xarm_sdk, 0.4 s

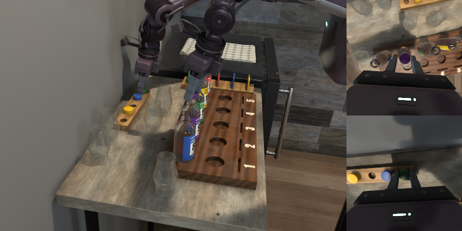R 651 -173 896, 17 0 -99, 0 -100 0, 29. L 446 76 1024, 23 -8 -97, -29 -96 0, 38. Base. Camera 351 894 1414, 15 -86 -49, -98 -19 4
right.set_servo_cartesian([650.7, -173.2, 895.5, 180.0, -9.7, 0.0])
right.set_gripper_position(222)
left.set_servo_cartesian([445.9, 76.3, 1024.0, 179.7, -14.2, -16.8])
left.set_gripper_position(290)
base.move(0.0, 0.0, 0.0)

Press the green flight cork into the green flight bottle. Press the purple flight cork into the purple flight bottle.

right.set_servo_cartesian([650.7, -173.2, 895.1, 180.1, -9.7, 0.0])
right.set_gripper_position(0)
left.set_servo_cartesian([446.2, 76.4, 1028.4, 179.7, -14.2, -16.8])
base.move(-0.1, 0.0, 0.0)
